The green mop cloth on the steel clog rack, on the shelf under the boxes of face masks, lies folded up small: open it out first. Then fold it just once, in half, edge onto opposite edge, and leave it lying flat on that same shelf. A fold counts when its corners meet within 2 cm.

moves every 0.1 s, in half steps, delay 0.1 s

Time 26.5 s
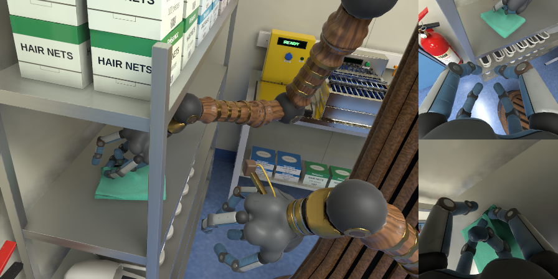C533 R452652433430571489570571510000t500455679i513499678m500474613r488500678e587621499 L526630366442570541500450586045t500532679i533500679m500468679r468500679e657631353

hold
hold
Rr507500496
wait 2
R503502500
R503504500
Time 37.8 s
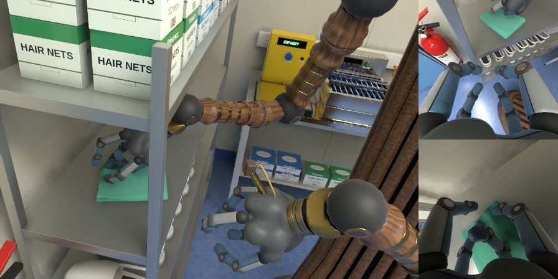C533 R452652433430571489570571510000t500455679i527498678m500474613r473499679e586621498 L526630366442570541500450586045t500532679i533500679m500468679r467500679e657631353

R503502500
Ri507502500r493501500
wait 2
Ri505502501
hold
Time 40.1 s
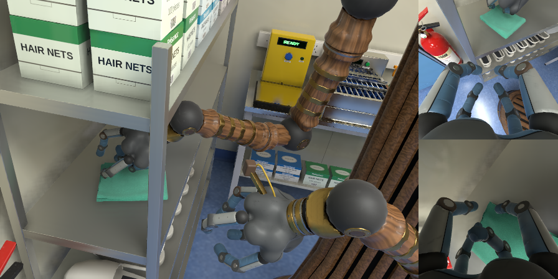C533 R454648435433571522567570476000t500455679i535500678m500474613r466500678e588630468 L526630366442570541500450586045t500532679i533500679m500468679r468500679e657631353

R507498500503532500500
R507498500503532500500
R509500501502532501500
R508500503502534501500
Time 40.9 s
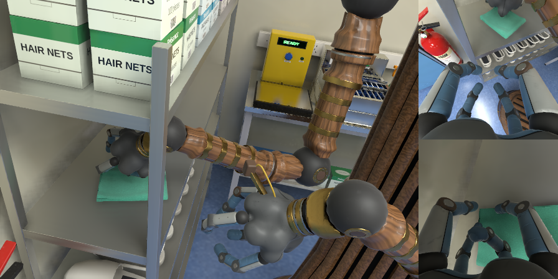C533 R457649437452571551548570448000t500455679i535500678m500474613r466500678e588628424 L526630366442570541500450586045t500532679i533500679m500468679r468500679e657631353

R504502501502532501500
R503502500500530500500
R503502500500524500500
R501502498502518501500
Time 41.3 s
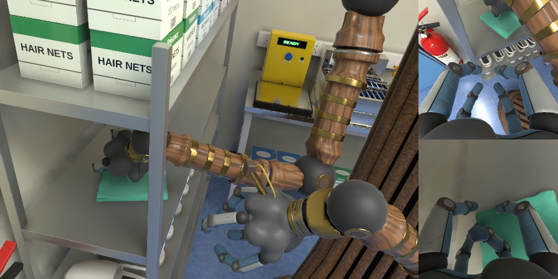C533 R458649438464571561536570439000t500455679i535500678m500474613r466500678e584622409 L526630366442570541500450586045t500532679i533500679m500468679r468500679e657631352

R500502500
R502504501
R504504501500500500500
hold
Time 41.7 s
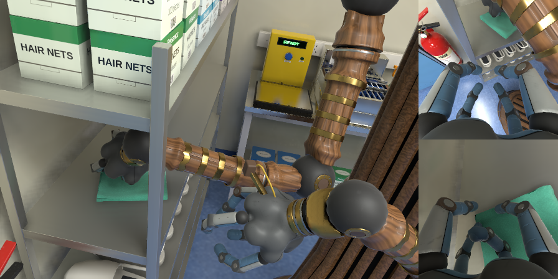C533 R458651438467571563533571438000t500455679i535500678m500474613r466500678e583621408 L526630366442570541500450586045t500532679i533500679m500468679r467500679e657631352

R503500500
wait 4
R502500501
hold
hold
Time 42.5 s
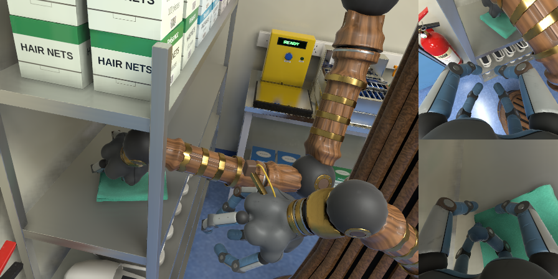C533 R458651438467571562533571438000t500455679i535500678m500474613r466500678e583622408 L526630366442570541500450586045t500532679i533500679m500468679r468500679e657631352

hold
Ri495500500r504500500
hold
hold
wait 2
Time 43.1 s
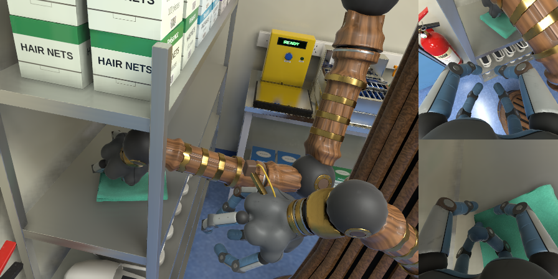C533 R458651438467571562533571438000t500455679i530500678m500474613r470500678e582622408 L526630366442570541500450586045t500532679i533500679m500468679r468500679e657631352

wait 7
R503500500
hold
hold
hold
Ri497500500r503500500
hold
hold
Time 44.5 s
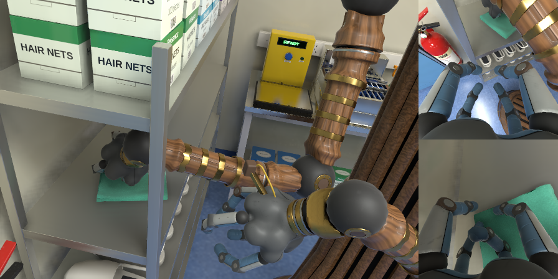C533 R458651438467571562533571438000t500455679i528499679m500474613r471500679e583622408 L526630366442570541500450586045t500532679i533500679m500468679r468500679e657631352

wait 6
Ri495501500r505500500
hold
hold
Ri498500500
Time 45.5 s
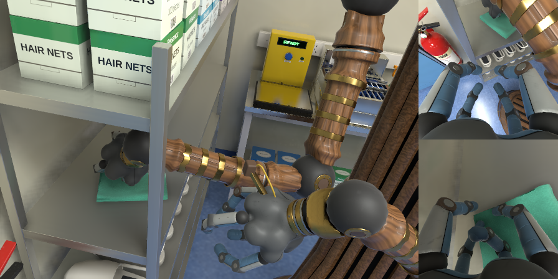C533 R458651437467571562533571438000t500455679i524500679m500474613r476500679e583622408 L526630366442570541500450586045t500532679i533500679m500468679r467500679e657631352

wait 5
Ri508500500r492500500
hold
Ri508500500r491500500
Ri508500501r492500501
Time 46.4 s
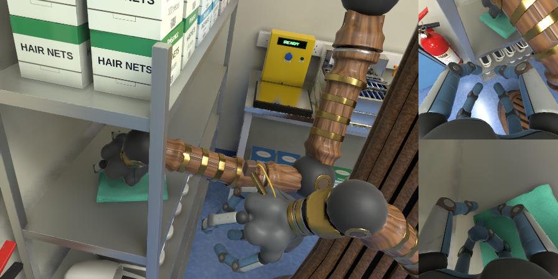C533 R458651437467571562533571438000t500455679i527500678m500474613r473500678e583622408 L526630366442570541500450586045t500532679i533500679m500468679r468500679e657631352

hold
Ri504500500
hold
hold
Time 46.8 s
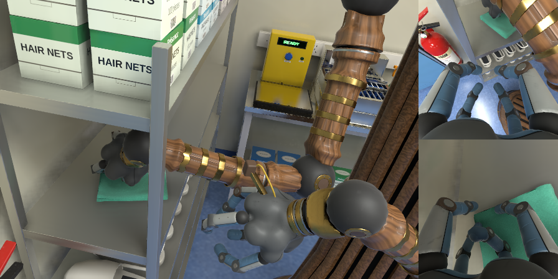C533 R458651437467571562533571438000t500455679i534500678m500474613r466500679e583622408 L526630366442570541500450586045t500532679i533500679m500468679r468500679e657631352

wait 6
R502498501501500498500
hold
hold
hold
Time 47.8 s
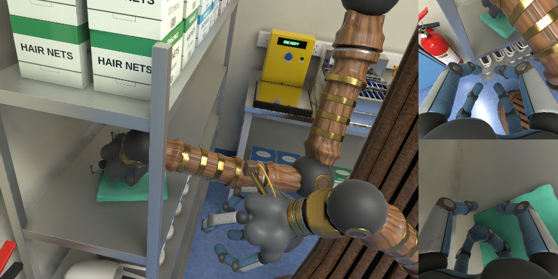C533 R458651438467571563534571438000t500455679i534500678m500474613r466500679e582621407 L526630366442570541500450586045t500532679i533500679m500468679r467500679e657631352

hold
hold
Ri493500500r507500500
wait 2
Ri497500500
hold
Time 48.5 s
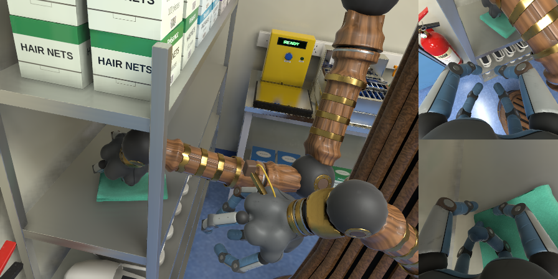C533 R458651438467571563534571438000t500455679i528500679m500474613r472500679e582621407 L526630366442570541500450586045t500532679i533500679m500468679r467500679e657631352

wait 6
R503500500
hold
hold
hold
Ri497501500r503501500
hold
hold
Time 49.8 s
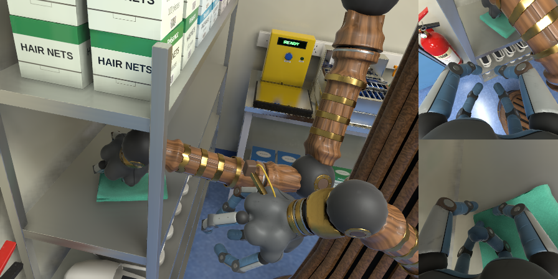C533 R458651437467571563534571438000t500455679i526500679m500474613r474500679e582621407 L526630366442570541500450586045t500532679i533500679m500468679r468500679e657631352

hold
Ri499500500
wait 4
Rr508500500
hold
Rr508500500
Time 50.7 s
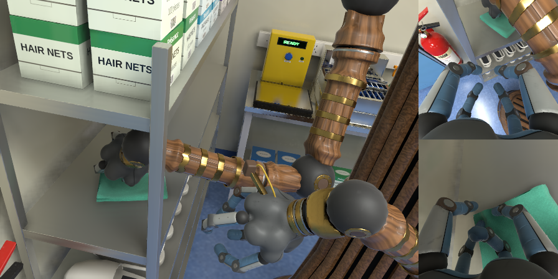C533 R458651437467571563534571438000t500455679i525500679m500474613r479500680e582621407 L526630366442570541500450586045t500532679i533500679m500468679r467500679e657631352

Rr508500499
Rr508500499
Rr507500499
hold
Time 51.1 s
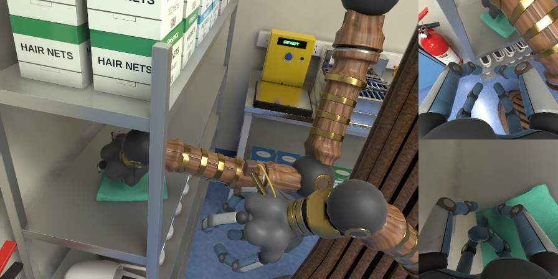C533 R458651437467571563534571438000t500455679i525500679m500474613r487500679e582621407 L526630366442570541500450586045t500532679i533500679m500468679r468500679e657631352

hold
Rr501500500
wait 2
Rr492500501
hold
Rr492500501
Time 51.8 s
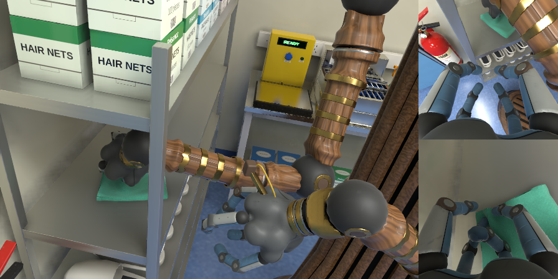C533 R458651437467571563534571438000t500455679i525500679m500474613r485500679e582621407 L526630366442570541500450586045t500532679i533500679m500468679r468500679e657631352

Rr492500501
Rr495500500
Rr496500499
hold
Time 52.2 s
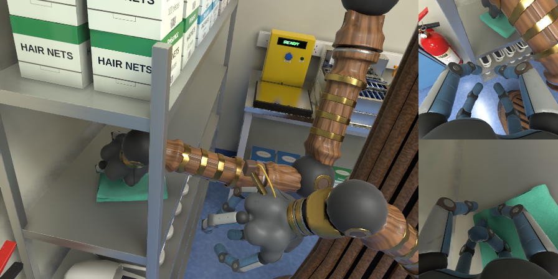C533 R458651437467571563534571438000t500455679i525500679m500474613r479500679e582621407 L526630366442570541500450586045t500532679i533500679m500468679r468500679e657631352

hold
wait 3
R502496501499500502500
hold
R503498500499500502500
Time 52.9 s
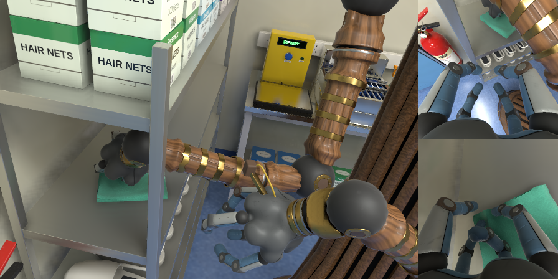C533 R457651438467571563534571438000t500455679i525500679m500474613r478500679e582621408 L526630366442570541500450586045t500532679i533500679m500468679r467500679e657631352

hold
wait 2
Rr505500500
hold
hold
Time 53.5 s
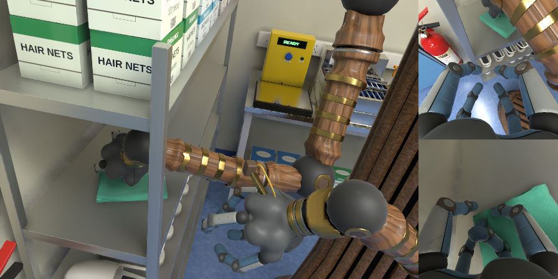C533 R458651437467571562533571438000t500455679i525500679m500474613r479500679e583622408 L526630366442570541500450586045t500532679i533500679m500468679r467500679e657631352

hold
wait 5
Rr492500500
hold
Rr492500500
